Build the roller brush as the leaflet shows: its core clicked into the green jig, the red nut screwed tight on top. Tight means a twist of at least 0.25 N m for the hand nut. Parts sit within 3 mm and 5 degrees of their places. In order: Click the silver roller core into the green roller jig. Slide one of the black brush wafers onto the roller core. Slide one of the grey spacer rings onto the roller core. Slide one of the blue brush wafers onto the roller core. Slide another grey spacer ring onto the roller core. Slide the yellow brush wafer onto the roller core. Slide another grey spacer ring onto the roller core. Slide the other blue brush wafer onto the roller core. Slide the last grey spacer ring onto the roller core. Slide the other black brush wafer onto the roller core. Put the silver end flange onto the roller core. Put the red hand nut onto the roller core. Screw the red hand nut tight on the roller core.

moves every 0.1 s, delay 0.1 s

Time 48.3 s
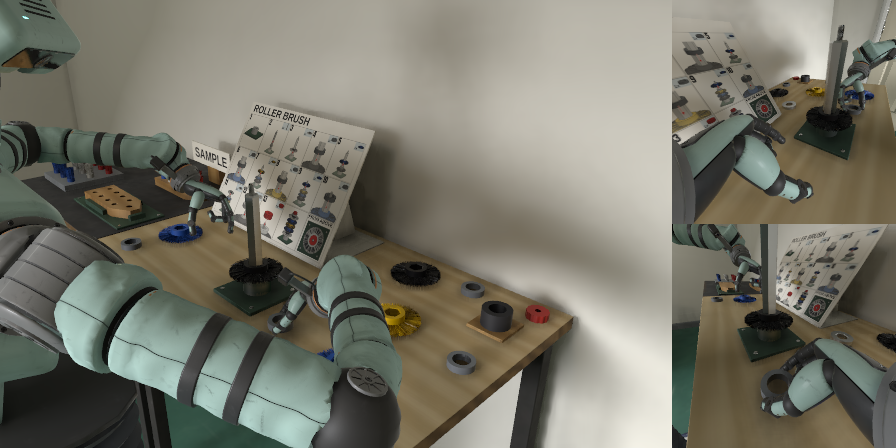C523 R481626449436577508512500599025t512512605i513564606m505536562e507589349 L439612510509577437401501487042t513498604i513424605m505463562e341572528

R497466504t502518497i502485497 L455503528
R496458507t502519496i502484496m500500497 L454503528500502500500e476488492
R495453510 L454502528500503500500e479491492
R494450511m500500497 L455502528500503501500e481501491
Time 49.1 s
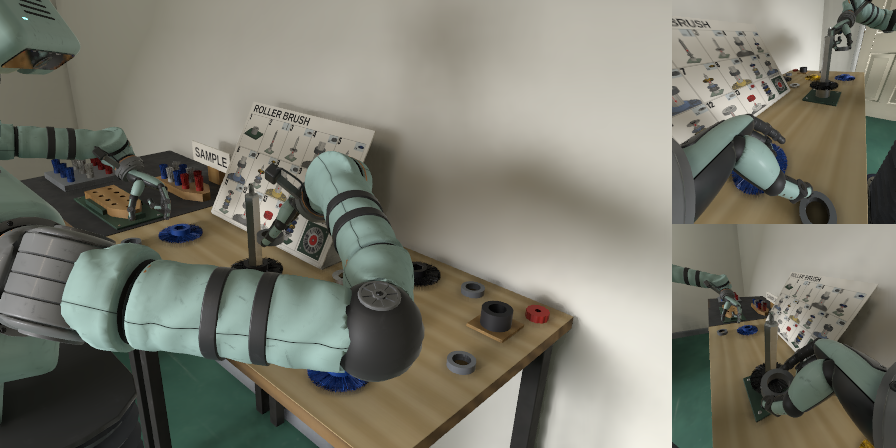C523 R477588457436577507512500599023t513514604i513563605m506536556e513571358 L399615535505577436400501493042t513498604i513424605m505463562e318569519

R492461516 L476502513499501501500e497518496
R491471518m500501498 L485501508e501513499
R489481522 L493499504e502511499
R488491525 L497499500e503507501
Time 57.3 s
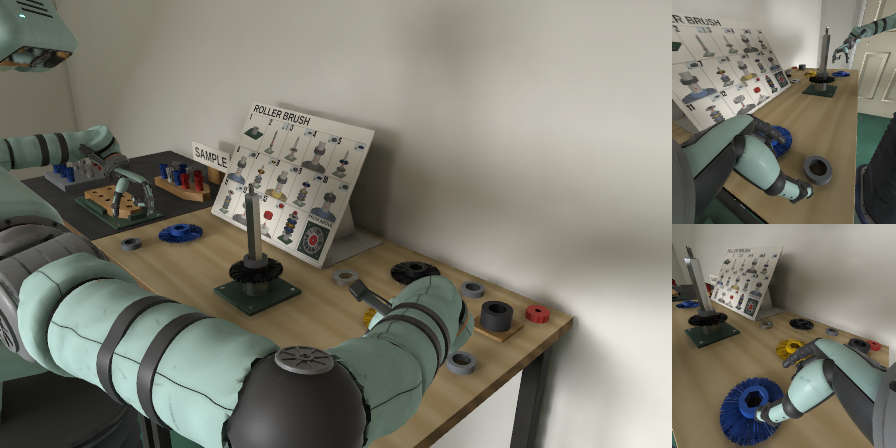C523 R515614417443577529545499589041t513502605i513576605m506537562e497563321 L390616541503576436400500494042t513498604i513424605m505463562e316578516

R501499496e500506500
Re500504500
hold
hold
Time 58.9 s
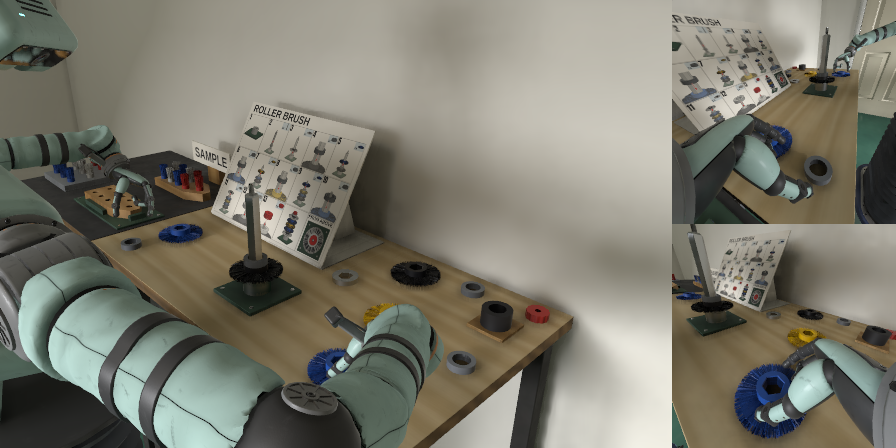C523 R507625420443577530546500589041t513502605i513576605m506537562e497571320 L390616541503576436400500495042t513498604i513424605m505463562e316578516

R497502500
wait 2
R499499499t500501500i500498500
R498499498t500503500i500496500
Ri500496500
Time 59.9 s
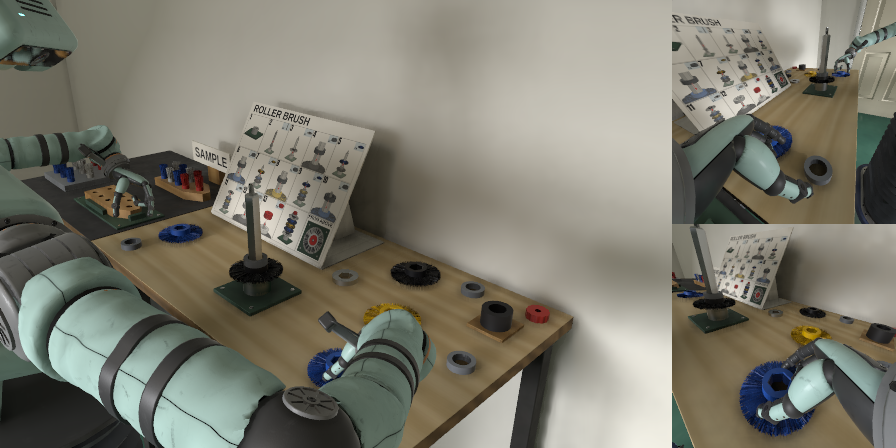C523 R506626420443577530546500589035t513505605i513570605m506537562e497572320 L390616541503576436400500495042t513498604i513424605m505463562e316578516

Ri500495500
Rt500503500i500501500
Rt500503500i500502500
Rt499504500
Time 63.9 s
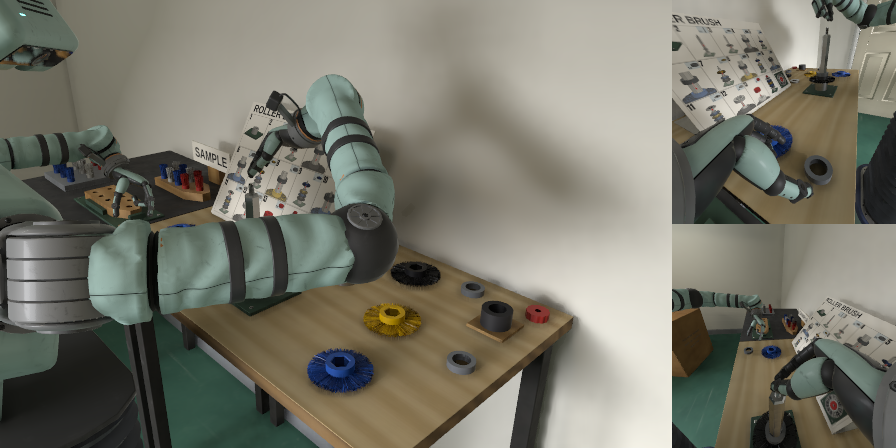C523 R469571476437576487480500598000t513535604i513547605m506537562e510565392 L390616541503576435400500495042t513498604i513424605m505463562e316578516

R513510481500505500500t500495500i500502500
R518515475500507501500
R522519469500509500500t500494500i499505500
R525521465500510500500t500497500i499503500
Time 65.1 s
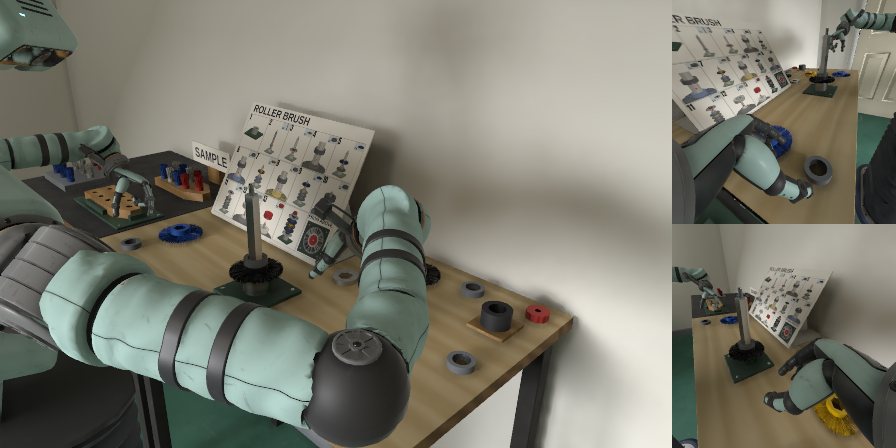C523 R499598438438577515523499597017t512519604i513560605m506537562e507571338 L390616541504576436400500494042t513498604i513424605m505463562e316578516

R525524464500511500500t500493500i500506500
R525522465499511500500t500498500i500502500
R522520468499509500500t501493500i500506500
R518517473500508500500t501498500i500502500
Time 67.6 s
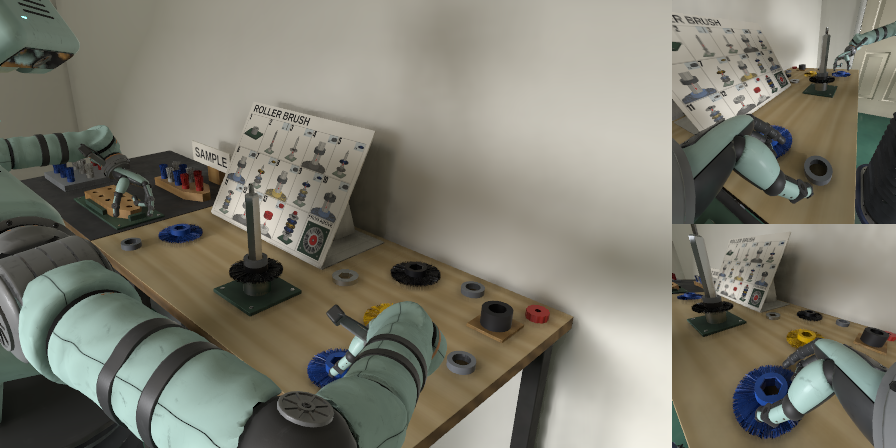C523 R508624419443577529545499589041t513502604i513576606m506537562e496573320 L390616541503576436400500495042t513498604i513424605m505463562e316578517

hold
R499499499
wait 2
Rt500505500i500496500
R499499498
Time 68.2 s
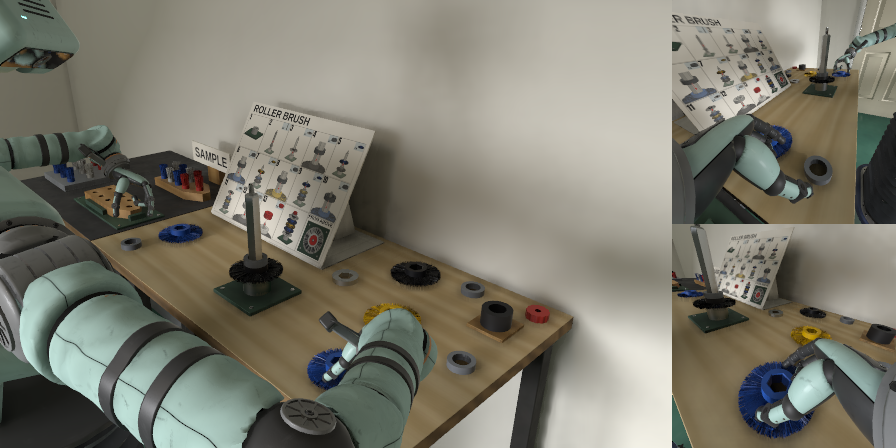C523 R506626420443577529545499589041t513502604i513576606m506537562e496574320 L390616541503576436400500495042t513498604i513424605m505463562e316578517

Rt500505500i500496500
Rt500504500i500496500
Rt500504500i500496500
Rt499504500i500496500
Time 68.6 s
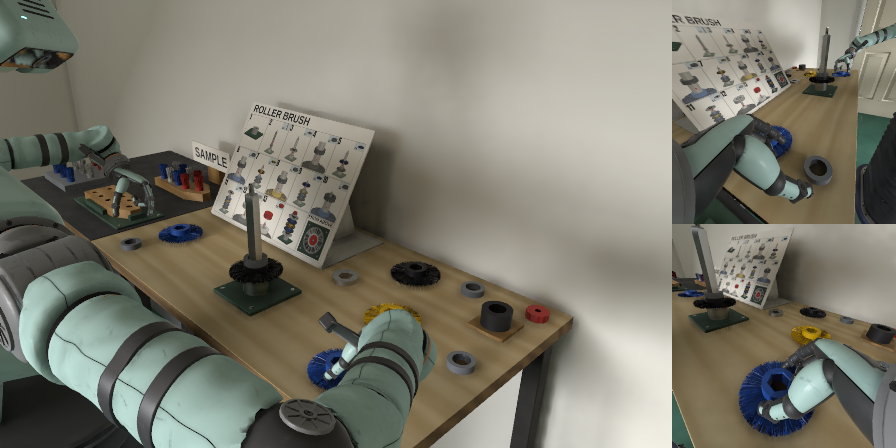C523 R506627420443577529545499589033t513508604i513570606m506537562e496574320 L390616541503576436400500495042t513498604i513424605m505463562e316578517

Rt499504500i500496500
Rt499504500i500495500
Rt500504500i500500499
Rt500504500i500501500
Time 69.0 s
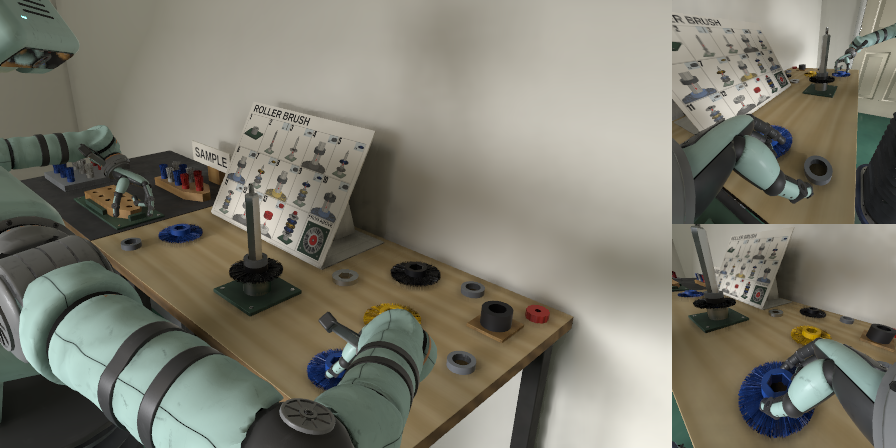C523 R506627420443577529545499589027t513512604i513566606m506537562e496574320 L390616541503576436400500495042t513498604i513424605m505463562e316578517

Rt499500500
Rt499505500i500493500m500500499
Rt500511498i501486498m500500497
Rt501516497i502482497
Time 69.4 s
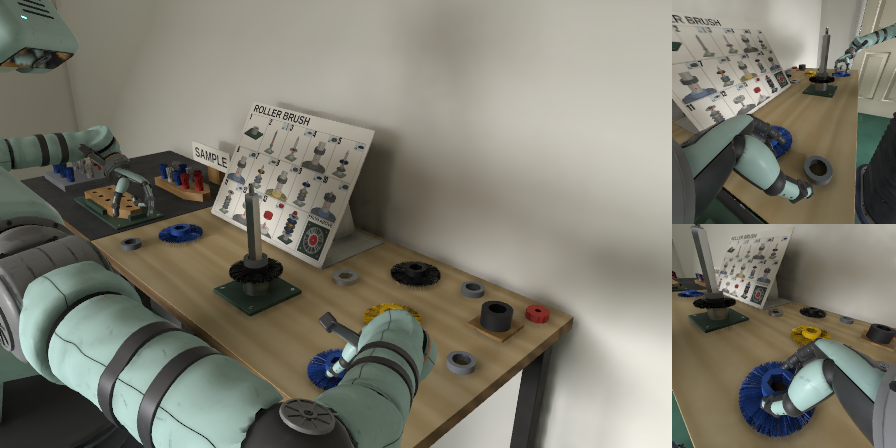C523 R506626420443577529545499589025t513514605i513566606m506537562e496574320 L390616541503576436400500495042t513498604i513424605m505463562e316578517

Rt500513498i501486498m500500497
Rt500507499i501492499m500500497
Rt499505499i500494499
Rm500500497
Rt500506499
Rm500500498
hold
Rm500501498
hold
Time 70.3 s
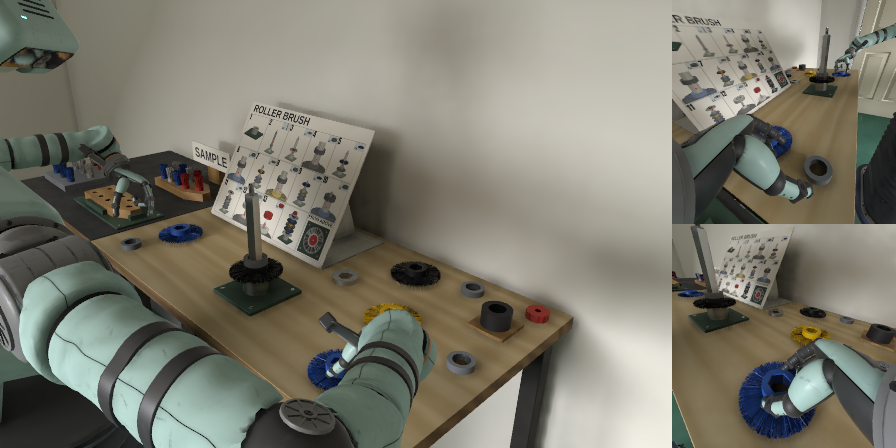C523 R506627420443577529545499589025t513514604i512565605m506537554e496574320 L390616541503576436400500495042t513498604i513424605m505463562e316578517

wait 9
R500495499
R499490499
R497484501500499501500
R496477505500497501500
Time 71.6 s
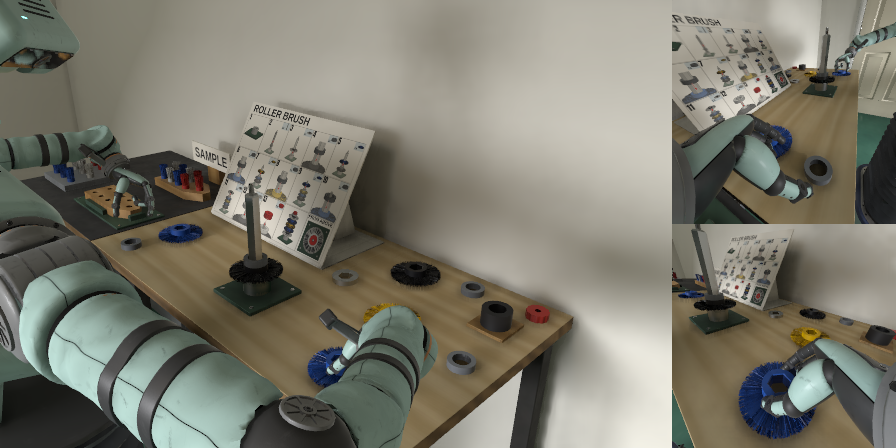C523 R506625420443577529545499589025t513514604i512565605m506538553e496572319 L390616541503576436400500495042t513498604i513424605m505463562e316578517

R493470512500494500500
R488464518500491500500t500507499i501493499
R484461523500488500500t500509499i501491499
R482459527501486500500t500511499i501490499
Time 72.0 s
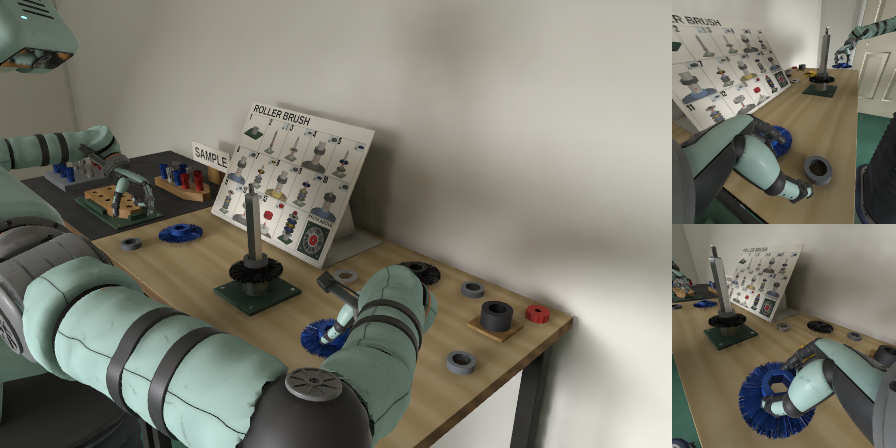C523 R503613425440577524537500593025t513514604i512565605m506538553e499569323 L390616541503576436400500495042t513498604i513424605m505463562e316578517

R481459530501485500500t500512498i501488498m500500499
R481459530500484500500t501514498i502487498
R481458530500484500500t501515497i502485497
R480458530501485500500t501513498i501487498
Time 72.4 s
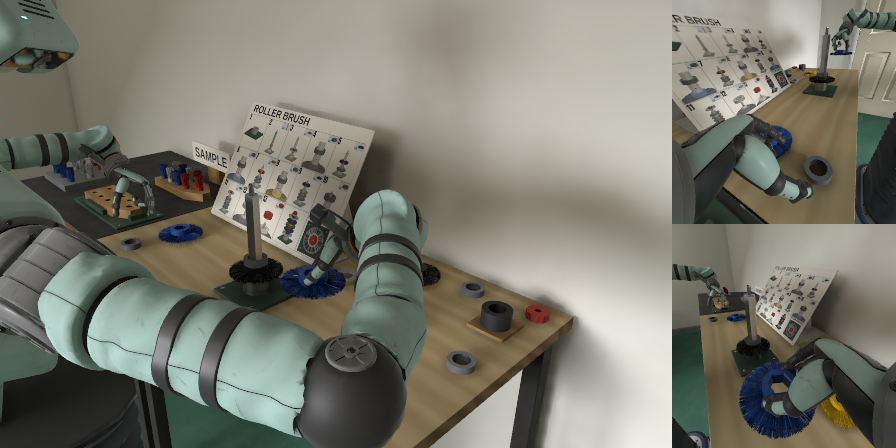C523 R494595437437577509515500599024t513514604i513565605m506538553e507571338 L390616541503576436400500495042t513498604i513424605m505463562e316578517

R479458530501485500500t500507499i500493499
R480460529501486500500t500505499i500494499
R480466529501488500500t501505499
R480473529501490500500m500500501
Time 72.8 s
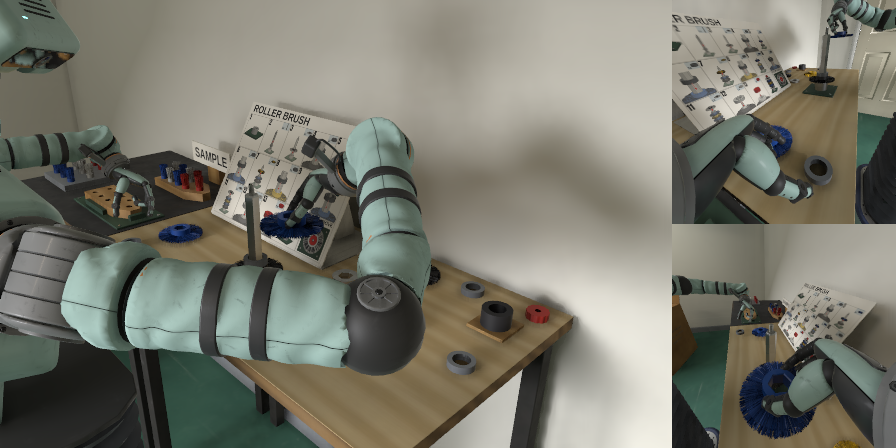C523 R486578451436577494491500600025t513514604i513565605m506538553e513569360 L390616541503576436400500495042t513498604i513424605m505463562e316578516

R481482528501493501500t501508499
R481490527500496500500t501509499i501492499
R482496526t501511499i501490499
R482499525t501513498i502489498m500500499
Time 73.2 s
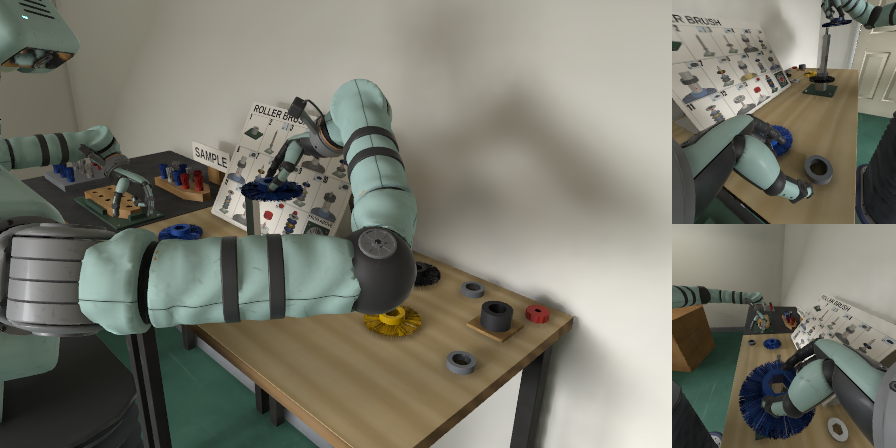C523 R477570464437577486479501598025t513514604i513565605m506538553e513565379 L390616541503576436400500495042t513498604i513424605m505463562e315578516

R484500522t501514498i502487498
R487501519t501515497i502485497
R491500513
R495499507
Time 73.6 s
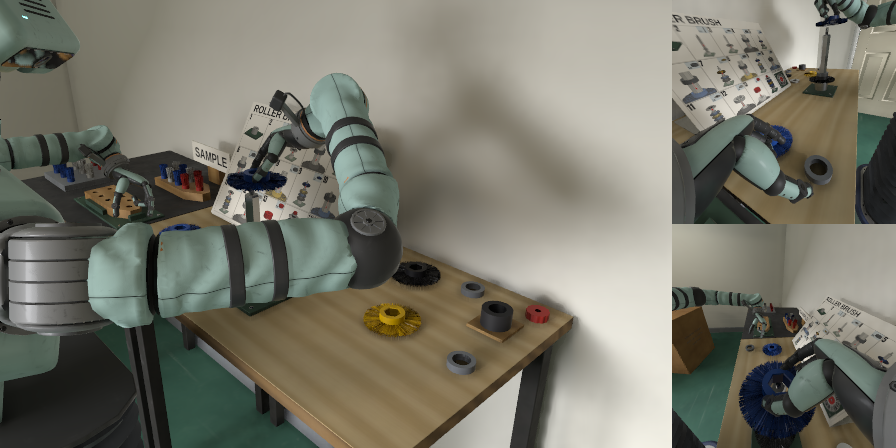C523 R470570474437577486479501598024t513515604i514565605m506538553e511565390 L390616541503576436400500495042t513498604i513424605m505463562e315578516

R498499502t501512498i500488498
R499499500t501507499i500493499
Rt501505500i500495500
hold
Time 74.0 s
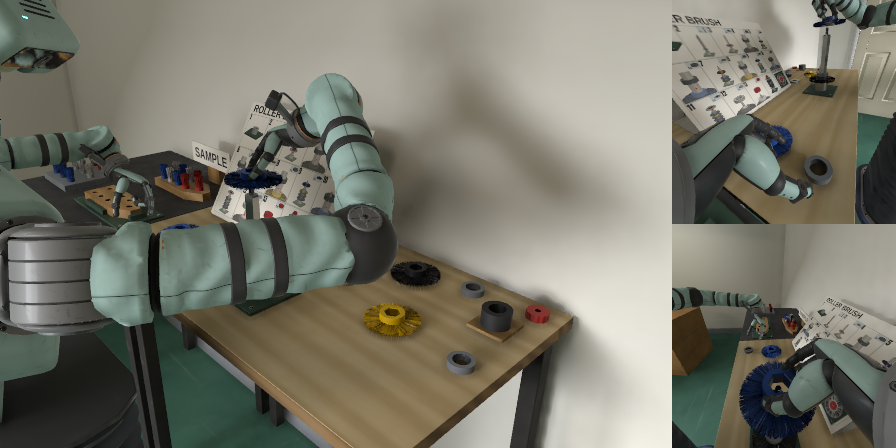C523 R468570477437577487479500598024t513514604i513565605m506538553e510565392 L390616541503576436400500495042t513498604i513424605m505463562e315578516

Rm500500501
Rt500508499i500492499
hold
hold
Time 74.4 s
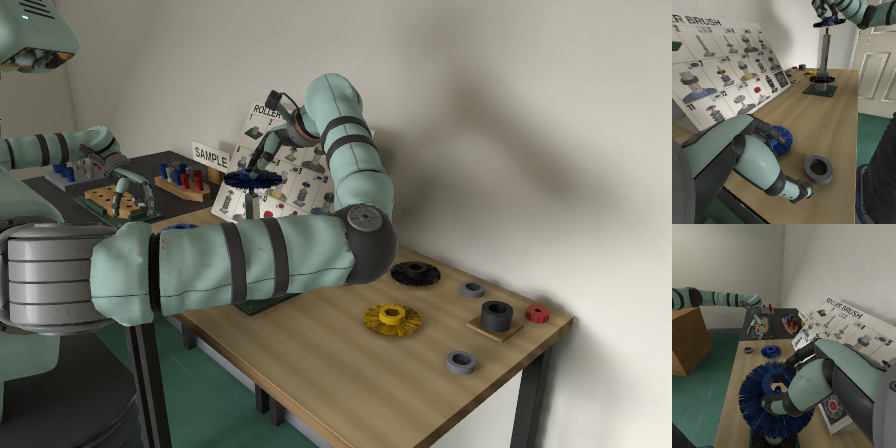C523 R468570477437577487480500598025t514514605i513565605m506538553e510565392 L390616541503576435400500495042t513498604i513424605m505463562e315578516

hold
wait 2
R500499497
hold
R500498498
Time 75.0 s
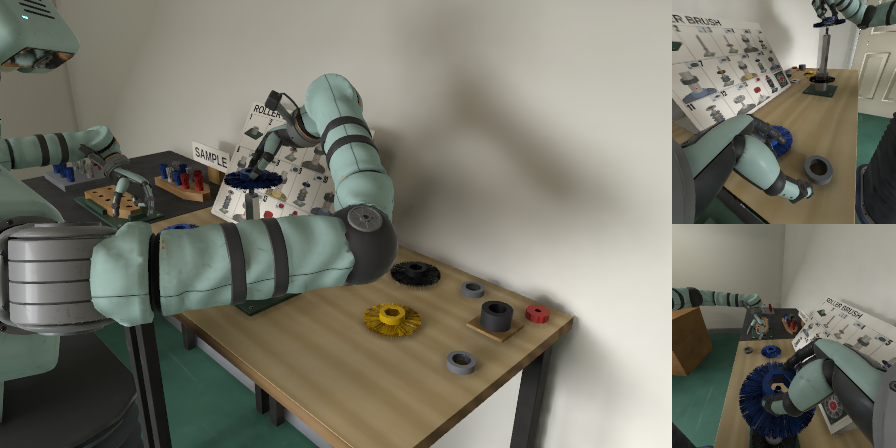C523 R468570477437577487480500598024t513514605i512565605m506538553e510565392 L390616541503576435400500495042t513498604i513424605m505463562e315578516

hold
hold
R499500500
R499501501500499500500
R498501501
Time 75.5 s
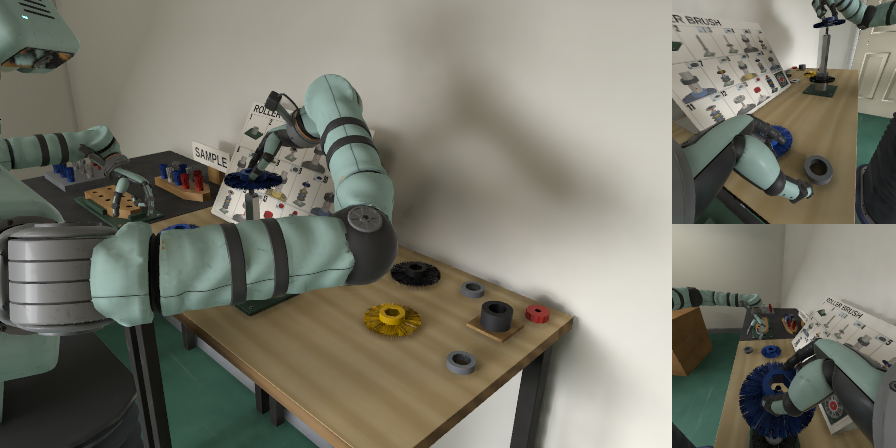C523 R468571477437577487479500598024t513514605i512565605m506538553e510565392 L390616541503576436400500495042t513498604i513424605m505463562e315578516

R497502501501498500500
R498502501
R498502501500499500500
R498502500500499500500
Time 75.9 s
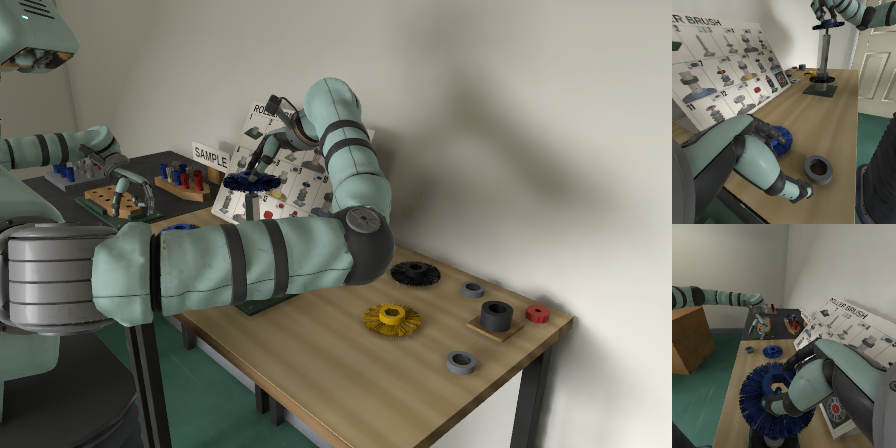C523 R468572478438577486477500597024t513514605i512565605m506538553e509566394 L390616541503576435400500495042t513498604i513424605m505463562e315578516

R499502500
R500503499
R500504498
R500504498
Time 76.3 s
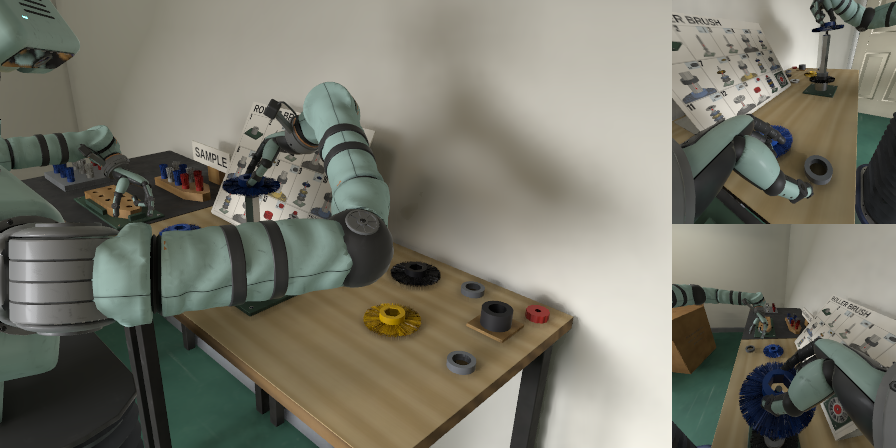C523 R467574479438577485476500597024t513514605i512565605m506538553e509568395 L390616541503576435400500495042t513498604i513424605m505463562e315578516

R500503499
R499503499
R499503498
R500503498t499508499i502491499
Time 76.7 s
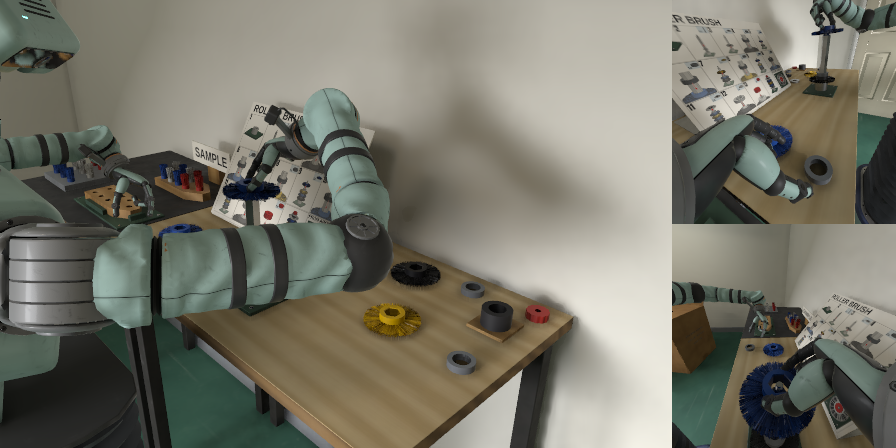C523 R467576479438577485476500597024t513514605i512565605m506538553e509569394 L390616541503576435400500495042t513498604i513424605m505463562e315578516

R500503498
R500503498
R500503498
hold
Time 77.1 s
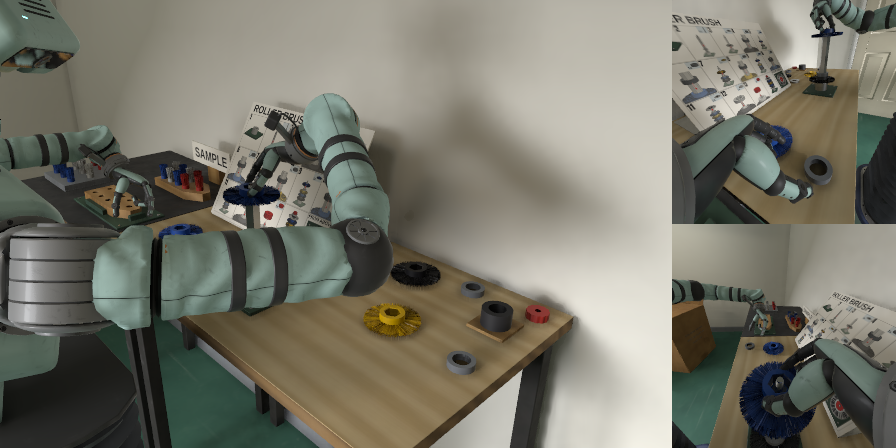C523 R467578479438577485476500597024t512514605i513565605m506538553e509570394 L390616541503576436400500495042t513498604i513424605m505463562e315578516

hold
hold
R500505499 L500502494
R500514499 L500507490e499512497
R500526499 L501513486e497518494
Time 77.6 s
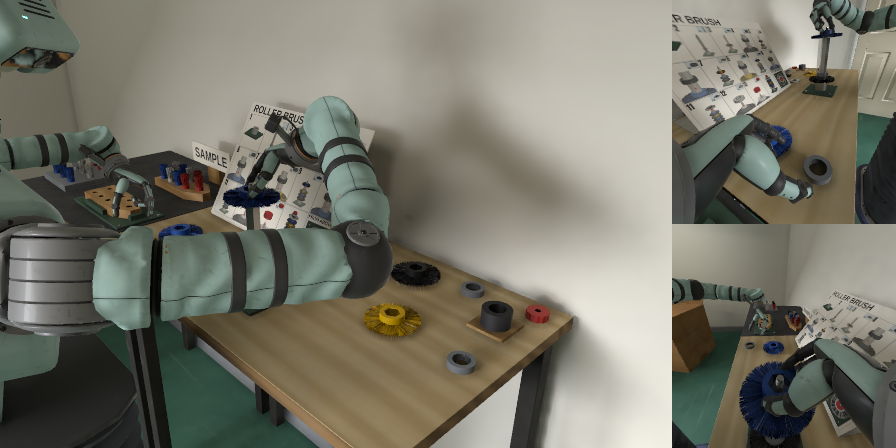C523 R467580479438577485476500597024t513514605i513565605m506538553e509571394 L390617540503576436400500494042t513498604i513424605m505463562e315579516

R500535499 L502518482
R500538499t501508499i500492499 L502519481
R500538498 L501516482
R500533498 L501511487
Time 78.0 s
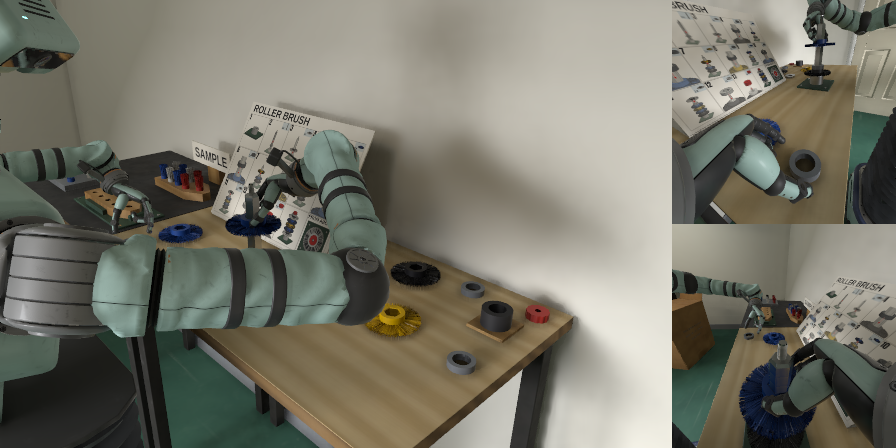C523 R467594479438577485476500597024t513514605i513565605m506538553e508580392 L390625534503576436400500494042t513498604i513424605m505463562e312585513

R500526499 L500506492
R500516499
R500507498 L500499498
hold
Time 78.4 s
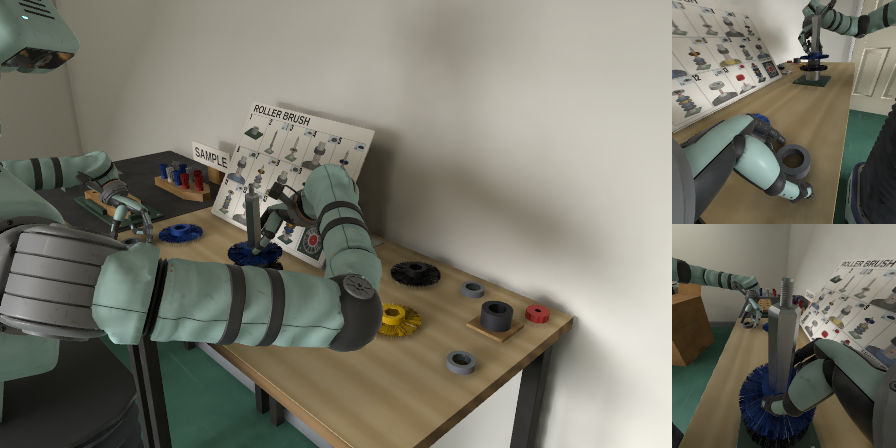C523 R467607479438577485476500597025t513514605i513565605m506538553e506587391 L391628530504576435400500494042t513498604i513424605m505463562e311587511

R500499499
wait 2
Rt500507499i500494499 Lt499497500i500503500
R500499499t500502500i500498500 L501498499t499495500i500505500
Rt500499500i500501500 Lt500495500i500505500
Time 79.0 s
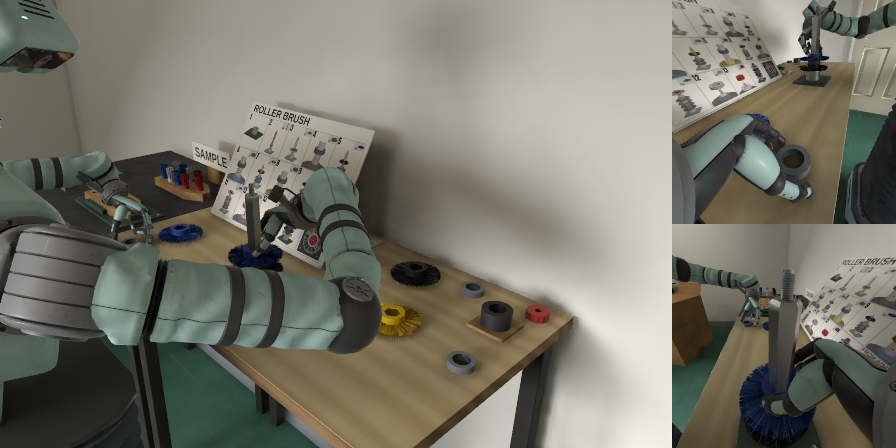C523 R467607479438577485476500597025t514514605i513565605m506538553e506588391 L391628530503576435400500494041t513498604i513425605m505463562e311587511

Rt500499500i500501500 Lt500496500i500505500
R504497499t500498500i500502500 Lt500496500i500505500
R509495500t500498500i500503500 Li500505500
R517492502t500494500i500506500m500500501 Lt500496500i500505500
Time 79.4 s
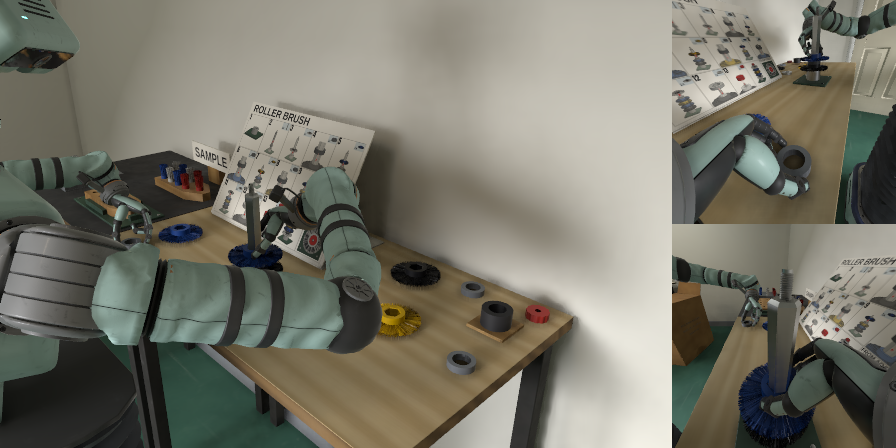C523 R468607479438577485476500597028t514512605i513567605m506538553e506588391 L391628530503576435400500494032t512492604i513432605m505463562e312587512

R525491503t499491500i500509500m500499504 Lt500496500i500505500
R531492499500502500500m500500505 Lt500496500i500505500
R536494494500505500500m500500505 Lt500498500i500503500
R539498488500507500500i500501500m500500505 Lt501492499i501508498m500500499
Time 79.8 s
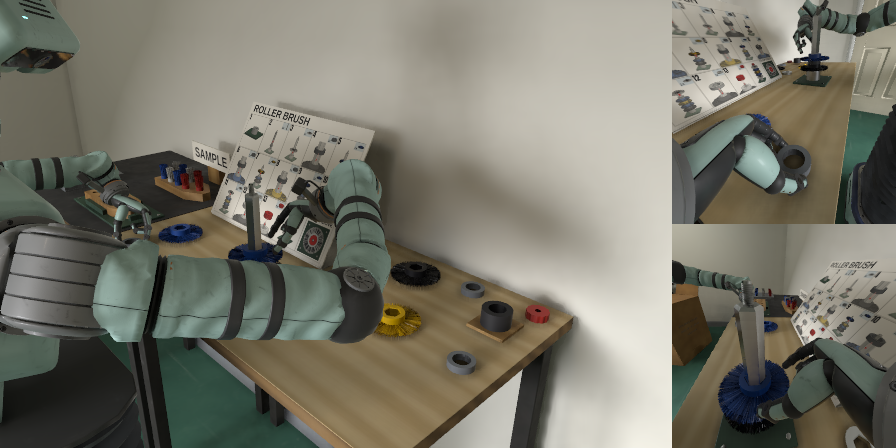C523 R478604480437577486477500597039t513504605i513575606m506537557e507585392 L391628530503576435400500494027t512489604i513436606m505463562e311587512

R540502482500509500500 Lt501485498i502514497m500500497
R541505478500510500500 Lt501483497i502516496
R541507477500510500500 Lt501482497i501516496m500500497
R541506476500511499500 Lm500500497
